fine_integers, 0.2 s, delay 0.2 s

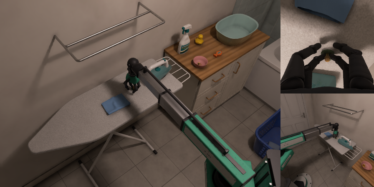R 626 -652 66, 0 0 -100, 87 -50 0, 30, tips 18 -23 146, 18 23 147, -18 13 146, -18 -13 147. Camera 471 579 1487, 5 -64 -76, -99 -12 3
62605,-65155,6610,27148,15777,43,3019,1832,-2310,14641,1842,2309,14679,-1842,1312,14646,-1843,-1307,14676

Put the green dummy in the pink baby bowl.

62505,-65149,7444,27149,15776,43,3004,1832,-2319,14640,1842,2321,14673,-1842,917,14510,-1842,-842,14505
